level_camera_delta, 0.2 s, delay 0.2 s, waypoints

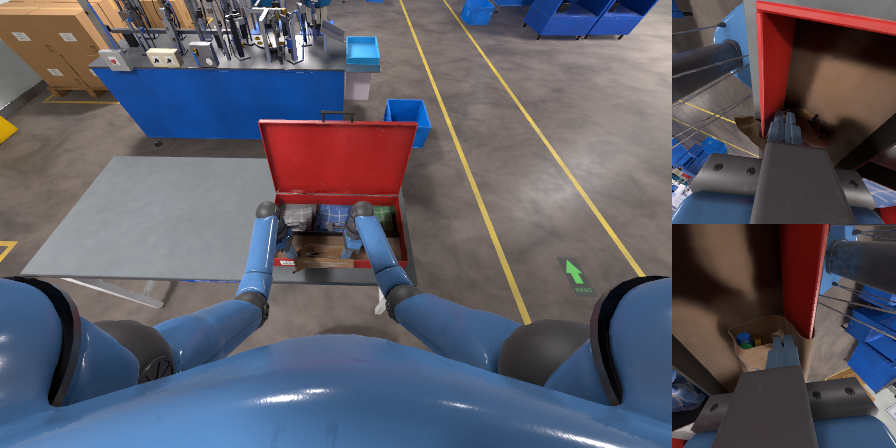R 35 818 356, -24 91 -33, 10 -32 -94, 2. L -169 817 358, 26 91 -31, 9 30 95, 3. Base. Head 0 58. Camera 1671, 0 85 53, 100 0 0

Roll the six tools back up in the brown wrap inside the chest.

R502500501502500500498 L499501500499501502498 B500500500 E504500
